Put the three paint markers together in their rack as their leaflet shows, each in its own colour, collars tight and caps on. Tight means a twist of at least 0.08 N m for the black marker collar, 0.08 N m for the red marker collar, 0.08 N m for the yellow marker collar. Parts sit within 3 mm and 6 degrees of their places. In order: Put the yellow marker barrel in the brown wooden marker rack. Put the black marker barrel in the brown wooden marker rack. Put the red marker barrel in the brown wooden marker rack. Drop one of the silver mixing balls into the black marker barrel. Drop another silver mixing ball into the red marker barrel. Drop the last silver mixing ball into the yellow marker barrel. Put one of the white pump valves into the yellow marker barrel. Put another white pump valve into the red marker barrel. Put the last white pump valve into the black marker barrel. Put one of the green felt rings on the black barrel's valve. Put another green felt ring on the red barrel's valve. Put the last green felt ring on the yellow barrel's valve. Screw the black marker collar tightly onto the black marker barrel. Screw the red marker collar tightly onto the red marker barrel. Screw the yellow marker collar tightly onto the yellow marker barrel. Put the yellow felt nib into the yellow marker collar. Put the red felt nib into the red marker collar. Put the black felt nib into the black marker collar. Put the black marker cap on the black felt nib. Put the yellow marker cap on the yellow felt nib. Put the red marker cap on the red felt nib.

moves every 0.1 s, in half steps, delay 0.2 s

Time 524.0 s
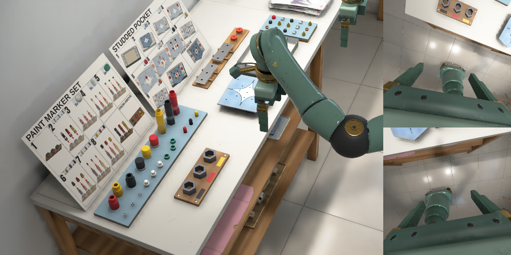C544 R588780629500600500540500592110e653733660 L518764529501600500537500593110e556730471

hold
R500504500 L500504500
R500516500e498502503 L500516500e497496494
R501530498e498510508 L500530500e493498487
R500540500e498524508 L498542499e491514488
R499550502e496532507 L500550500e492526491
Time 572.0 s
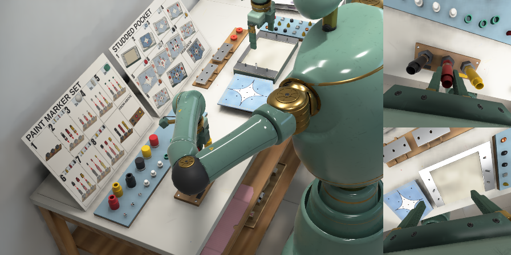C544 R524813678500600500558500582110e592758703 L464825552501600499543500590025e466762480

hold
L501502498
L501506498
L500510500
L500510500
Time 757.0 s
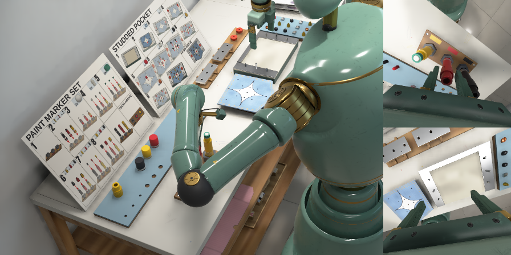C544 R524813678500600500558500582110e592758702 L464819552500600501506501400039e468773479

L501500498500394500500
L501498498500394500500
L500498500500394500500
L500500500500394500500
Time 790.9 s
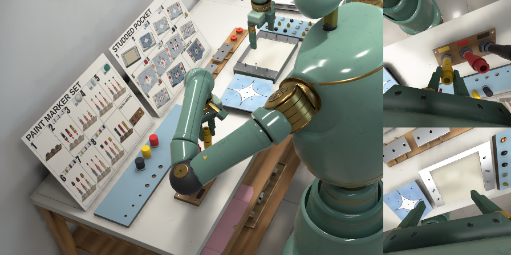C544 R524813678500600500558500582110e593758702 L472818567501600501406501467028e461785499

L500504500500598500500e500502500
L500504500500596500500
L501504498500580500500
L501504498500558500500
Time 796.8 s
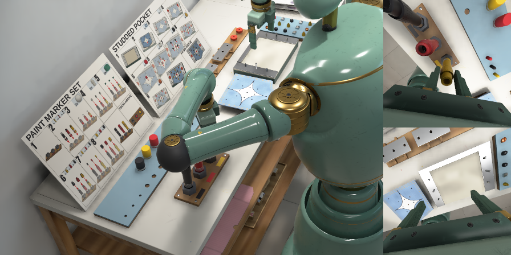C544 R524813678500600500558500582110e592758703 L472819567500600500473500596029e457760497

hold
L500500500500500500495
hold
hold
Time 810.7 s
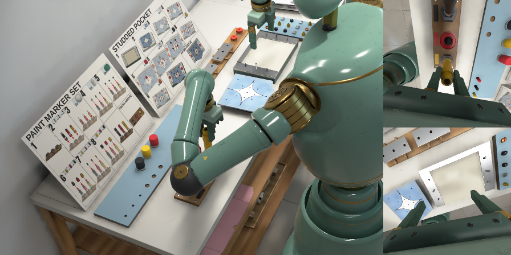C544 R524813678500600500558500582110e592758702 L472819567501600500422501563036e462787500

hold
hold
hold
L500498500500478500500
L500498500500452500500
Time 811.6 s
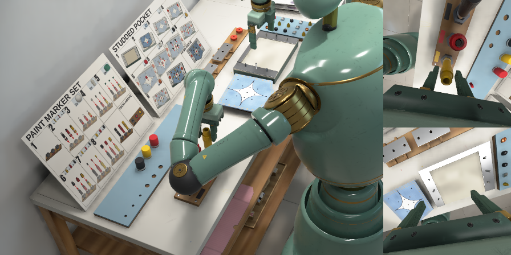C544 R524813678500600500558500582110e592758702 L472819567501600501403501525039e460783498

L500498500500400500500e496480495
L500498500500398500500
L503498499500398500500
L501498498500396500500
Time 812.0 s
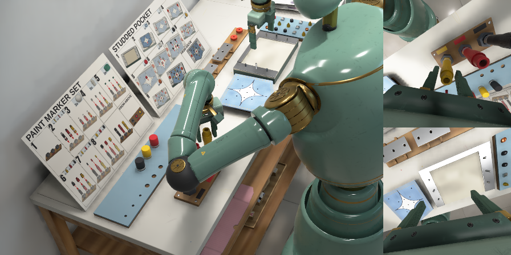C544 R524813678500600500558500582110e592758702 L472819567500600501414501449039e459779497

L500500500500398500500
L502500501500400500500
L500498500500398500500
L501498498500398500500
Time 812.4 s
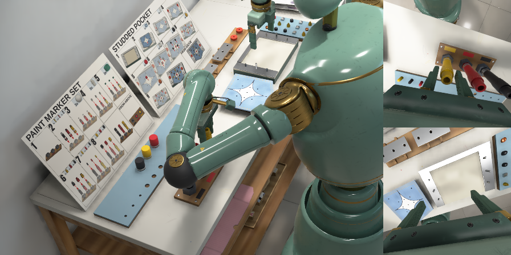C544 R524813678500600500558500582110e592758702 L472819567500600501476501403039e459774497

L501500498500398500500
L501500498500400500500
L500498500500398500500
L502498501500398500500
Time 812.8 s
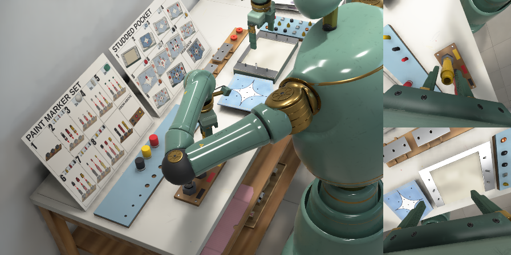C544 R524813678500600500558500582110e592758702 L472819567499600500551501414039e458770496

L501498498500398500500
L501498498500398500500
L500500500500398500500
L502500501500396500500
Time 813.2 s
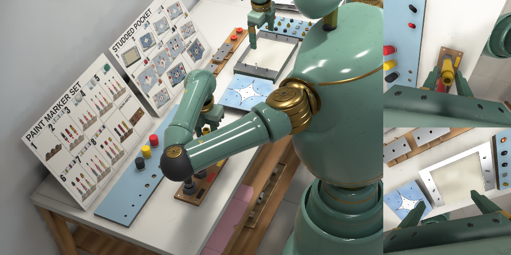C544 R524813678500600500558500582110e592758702 L472819567499600500597501475039e458767496

L501498498500396500500
L501498498501400498500
L500500500501420498500
L502500501500444500500
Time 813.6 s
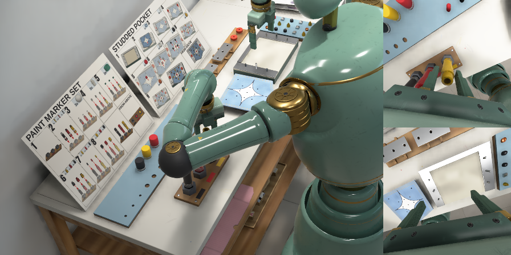C544 R524813678500600500558500582110e592758702 L472819567500600499586501552039e457764496

L502498501500470500500
hold
hold
L501500498500500500495
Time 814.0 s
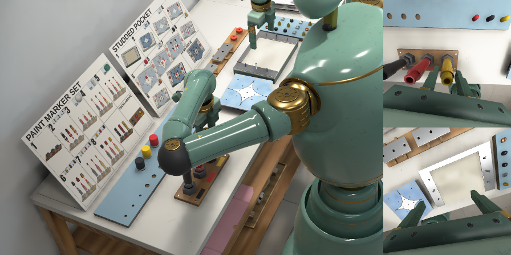C544 R524813678500600500558500582110e592758702 L472819568500600499562500578039e457763496

hold
L501498498500502500495
hold
L500500500500500500495
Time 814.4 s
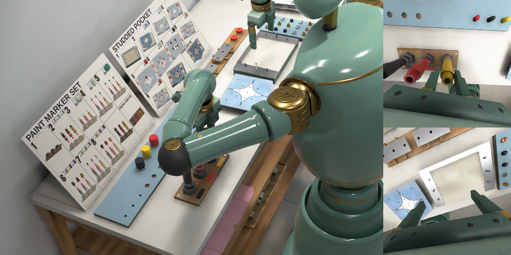C544 R524813678500600500558500582110e592758702 L472819567500600499562500578029e457763496

hold
L500500500500500500495
hold
hold
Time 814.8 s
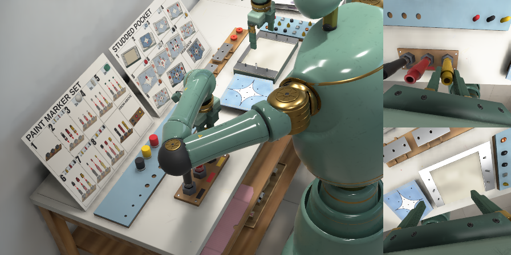C544 R524813678500600500558500582110e592758702 L472819567501600499562500578028e457763496

L501500498500520500500
L501500498500546500500
L500500500500572500500
L500500500500590500500e502520501
L501500498499598502500
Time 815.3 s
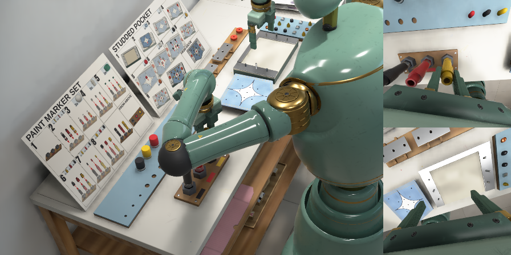C544 R524813678500600500558500582110e593758702 L472819567500600499579500561028e457764496

L501500498501600503500
L500500500500598500500
L500500500500598500500
L500500500500600500500
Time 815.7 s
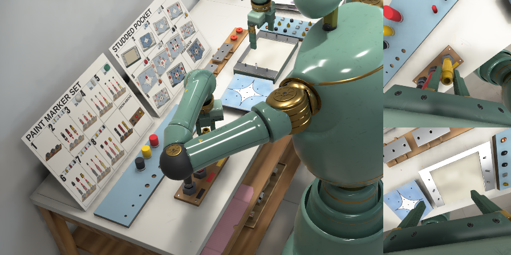C544 R524813678500600500558500582110e593758702 L472819567500600500600500491028e458768496

L501500498499600502500
L501500498499602502500
L501500498500602500500
L500500500500600500500
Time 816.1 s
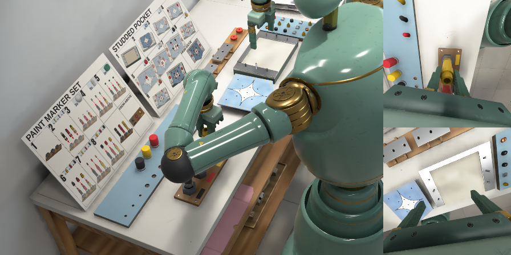C544 R524813678500600500558500582110e593758702 L472819567499600500565500424028e458771496

L500500500500598500500
L501500498500602500505
L503500499502600501500
L503500499500602500500
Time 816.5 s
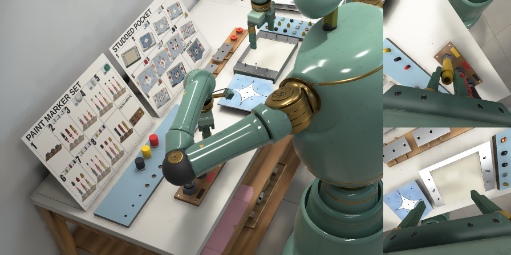C544 R524813678500600500558500582110e593758702 L472819567500600500495500400029e459774496

L500500500500602500500
L500500500500602500500e504526505
L500500500500600500500
L500500500500600500500
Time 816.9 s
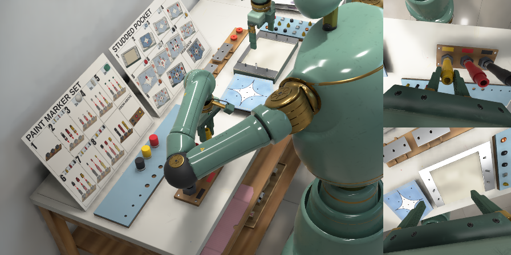C544 R524813678500600500558500582110e592758702 L472819567500600501427500432028e459778497

L501500498500600500500
L501500498500600500500
L500500500500596500500
L500500500500580500500e508524507
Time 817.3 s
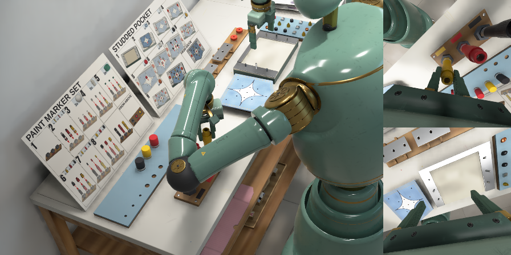C544 R524813678500600500558500582110e592758702 L472819567501600500400501502029e460783498

L500500500500558500505e507522504
L501500498500532500500
hold
L500500500
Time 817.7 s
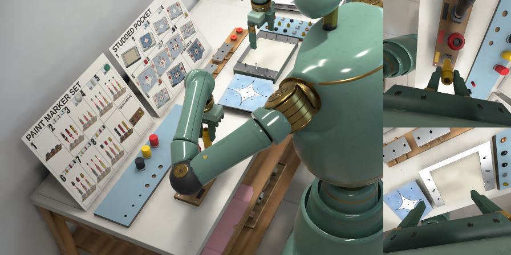C544 R524813678500600500558500582110e593758702 L472819567501600500415501552029e462786499

hold
hold
hold
hold
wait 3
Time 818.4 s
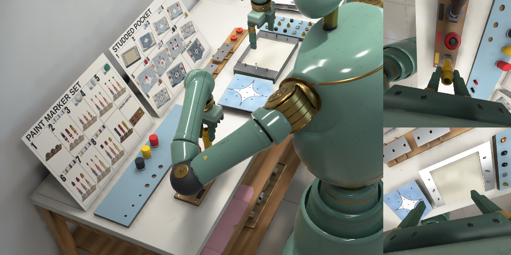C544 R524813678500600500558500582110e592758702 L472819567501600500416501554028e462786499

hold
L500500500500506500500
L500500500500512500500
L500500500500514500500
L501500498502514501500
L501500498502510501500
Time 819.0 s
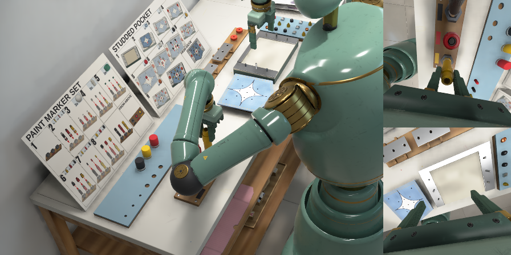C544 R524813678500600500558500582110e593758702 L472819567501600500419501558028e462787499

hold
hold
hold
hold
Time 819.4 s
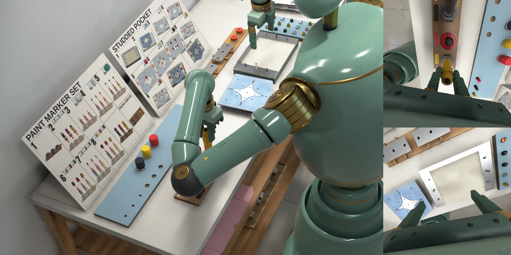C544 R524813678500600500558500582110e593758702 L472819567501600501422500562028e462787499

hold
hold
hold
L500500500500500500514
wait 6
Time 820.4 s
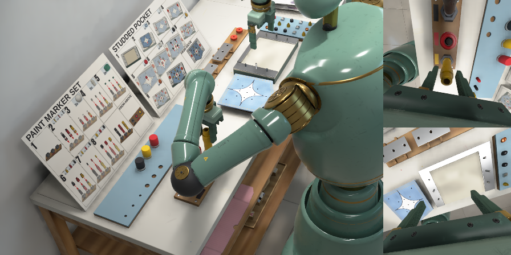C544 R524813678500600500558500582110e592758702 L472820567501600501422500562042e462787499

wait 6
L501500498500500500495
hold
hold
L502498501500500500495
hold
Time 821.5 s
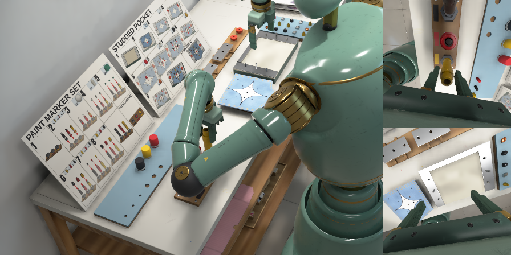C544 R524813678500600500558500582110e593758702 L472820567501600501422500562037e462787499

L500500500500500500495
hold
L500500500500500500495
hold
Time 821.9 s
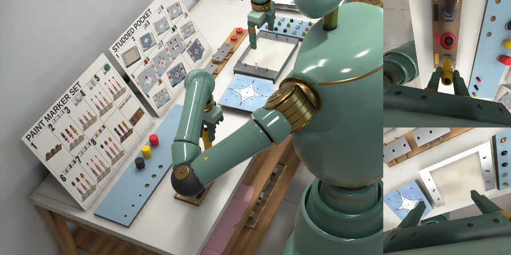C544 R524813678500600500558500582110e593758702 L472820567501600501422500562028e462787499

hold
hold
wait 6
L501500498500504500500
L501500498500508500500
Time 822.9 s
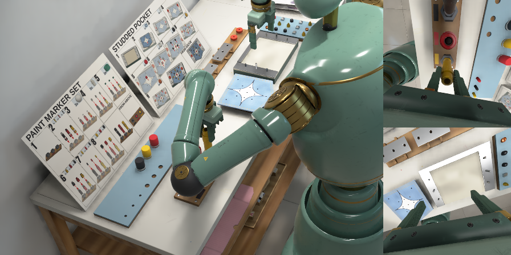C544 R524813678500600500558500582110e592758702 L472820567501600500422501562028e462787499

L500500500499512502500
L500500500499514502500
L500500500500514500500
L500500500500514500500
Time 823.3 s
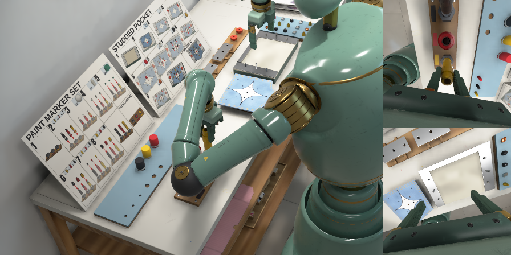C544 R524813678500600500558500582110e592758702 L472820567500600500427500568028e462788500

L500500500500512500505
L500500500500510500500
L501500498500508500500
L501500498500506500500
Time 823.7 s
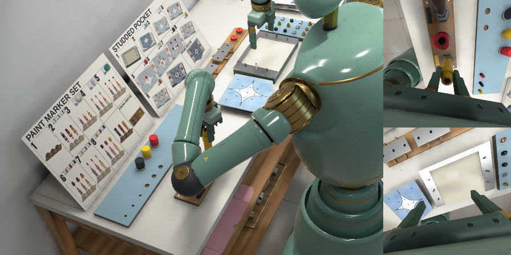C544 R524813678500600500558500582110e592758702 L472820567501600500433501574028e462788500

L500500500500506500500
hold
hold
L500500500500504500500
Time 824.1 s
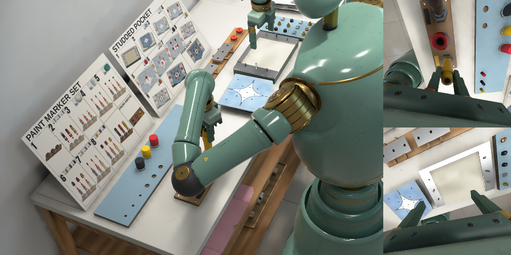C544 R524813678500600500558500582110e592758702 L472820567501600500435501576028e462788500

hold
hold
hold
hold
hold
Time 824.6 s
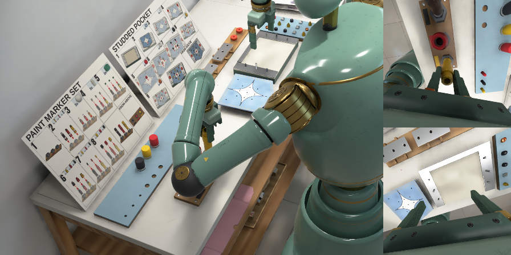C544 R524813678500600500558500582110e592758702 L472820567501600500436501577028e462788500

hold
hold
L501500498500500500514
hold
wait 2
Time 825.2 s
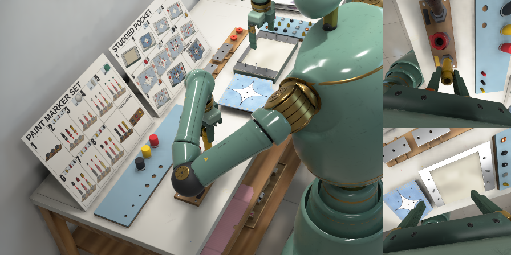C544 R524813678500600500558500582110e593758702 L472820567501600500436501577042e462788500

hold
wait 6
L500492500500492500500
L500486500500484500500
L501476498500472500500
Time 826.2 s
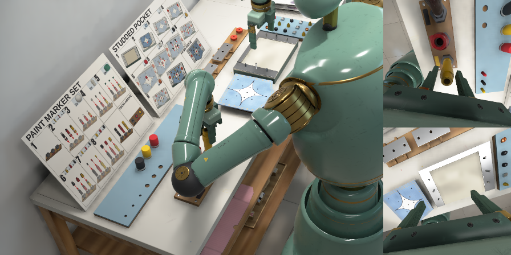C544 R524813678500600500558500582110e592758702 L472820567501600500436501577042e462788500

L501466498500458500500
L502454501500442500500
L501448503500430500500
L500452509500420500500
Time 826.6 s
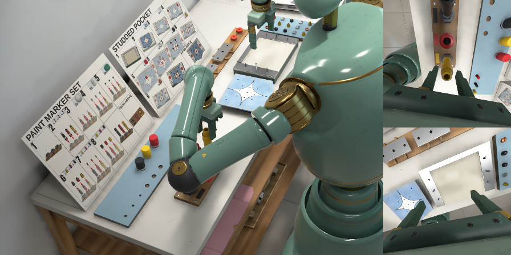C544 R524813678500600500558499582110e592758702 L472813567501600500418501557042e459779500

L497462517500416500500
L494478527500414500500e486472524
L494492536500414500500
L493498540500414500500
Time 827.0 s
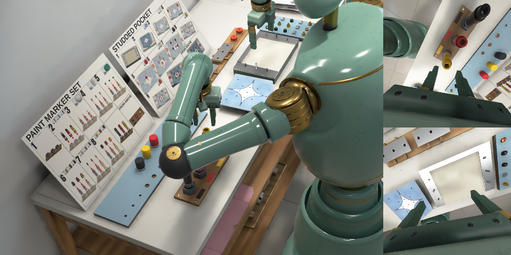C544 R524813678500600500558499582110e592758702 L471804570500600500400500499042e455769503

L492498542502414501500
L491500541502414501500
L492500539502414501500
L493498540500414500500
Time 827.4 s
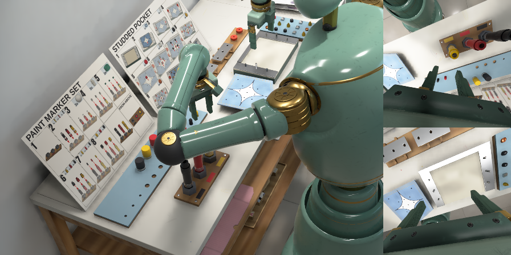C544 R524813678500600500558499582110e592758702 L470804579500600501422500437042e453764511

L493498540500414500500
L493498540502416501500
L491498541502414501500
L492498539500414500500
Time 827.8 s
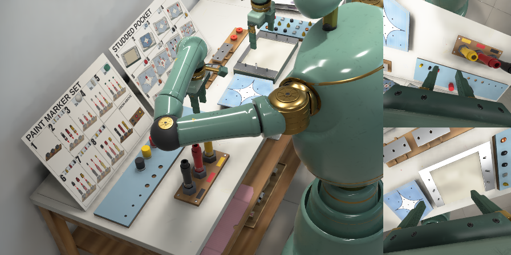C544 R524813678500600500558499582110e592758702 L468804588500600500477500403042e452759519

L493500540500414500500e500482537
L493500540502416501500e500484537
L492498542502414501500
L491498541500414500500
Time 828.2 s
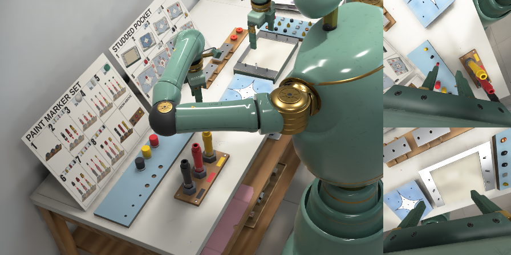C544 R524813678500600500558500582110e592758702 L466804597500600500542500409042e451754527

L492498539500414500500
L494500538502416501500
L494502538502414501500
L493508537500414500500
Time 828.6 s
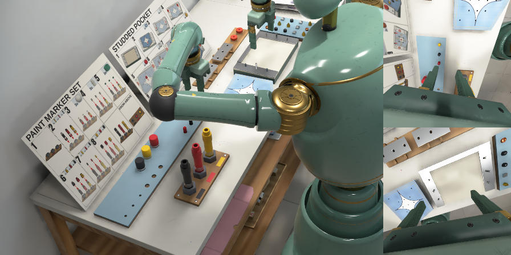C544 R524813678500600500558499582110e592758703 L464804606500600499589500454042e453748536

L492514535500414500500
L494522531502414501500
L496534528502416501500
L498552520502418501500
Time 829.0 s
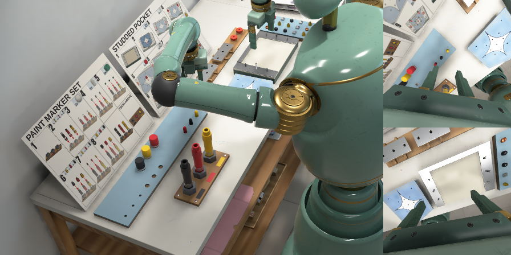C544 R524813678500600500558499582110e592758703 L462807614500600499598500519042e455744544

L499566511500420500500
L500572504500430500500
L500570500502442501500
L501560498502458501500
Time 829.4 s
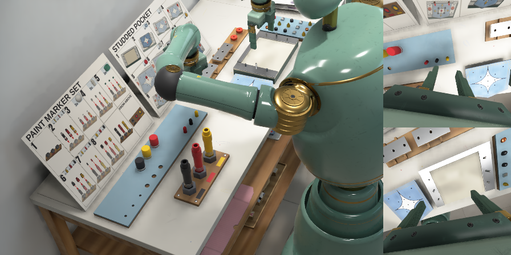C544 R524813678500600500558499582110e592758703 L461819618500600498569501573042e455748549

L501548498502470501500
L501532498500484500500
L501520498
hold
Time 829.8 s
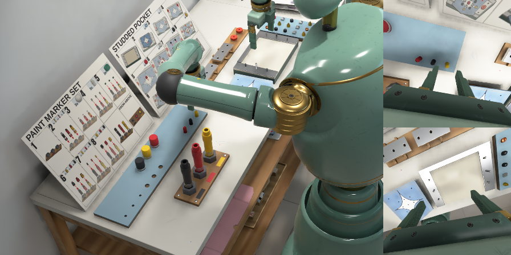C544 R524813678500600500558500582110e592758703 L461832618500600499544501590042e455753551

hold
hold
hold
hold
hold
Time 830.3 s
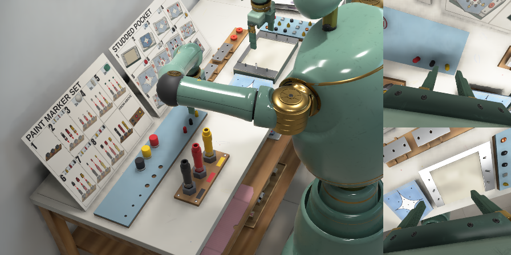C544 R524813678500600500558500582110e592758703 L461834618500600499544501590042e455753551

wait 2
L503504499500500500495
L503510499
L501518498
L500522500502500501495
L500518500
L501512498500500500495
